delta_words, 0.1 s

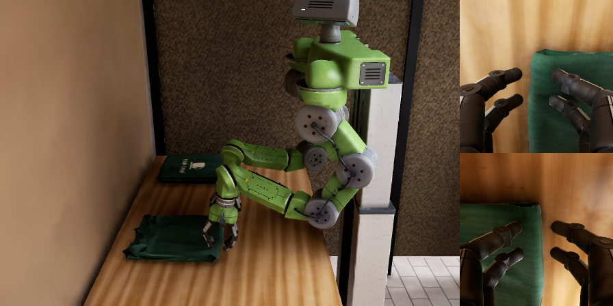R -45 873 1560, -17 99 0, 98 17 -6, 33, tips 18 -24 146, 18 25 146, -18 25 146, -18 -24 146. L -61 873 1367, -17 99 0, -98 -17 7, 33, tips 18 25 146, 18 -25 146, -18 -25 146, -18 25 146. Base. Camera 1731, -1 37 93, 100 3 0

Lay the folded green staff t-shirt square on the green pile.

R left 1 down 3 open 1t501500500i500500501m500500501r500500500 L left 1 down 3 open 1t500500500i500500500m500500500r500500500 B500500500
